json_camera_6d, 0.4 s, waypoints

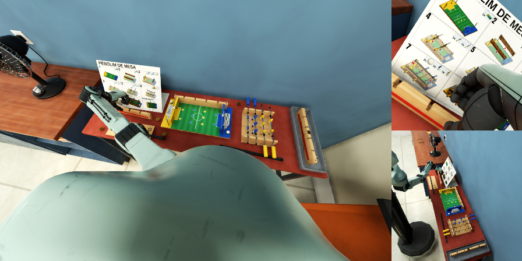R -490 -168 881, 0 47 88, 25 -86 45, 36, tips 20 28 148, 30 84 150, 8 84 150, -13 49 80. Base. Head 20 62. Camera 786, 0 -47 -88
{"arm": {"position": [-0.490, -0.168, 0.881], "rotation": [-0.969, -0.219, 0.114, 0.247, -0.857, 0.452], "gripper": 0.036, "thumb": [0.020, 0.028, 0.148], "index": [0.030, 0.084, 0.150], "middle": [0.008, 0.084, 0.150], "ring": [-0.013, 0.049, 0.080]}, "base": [0.000, 0.000, 0.000], "head": [0.350, 1.083]}

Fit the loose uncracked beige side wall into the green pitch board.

{"arm": {"position": [-0.494, -0.148, 0.922], "rotation": [-0.967, -0.226, 0.118, 0.255, -0.855, 0.451], "gripper": 0.036, "thumb": [0.020, 0.029, 0.148], "index": [0.030, 0.083, 0.150], "middle": [0.008, 0.083, 0.150], "ring": [-0.013, 0.049, 0.080]}, "base": [0.000, 0.000, 0.000], "head": [0.350, 1.083]}
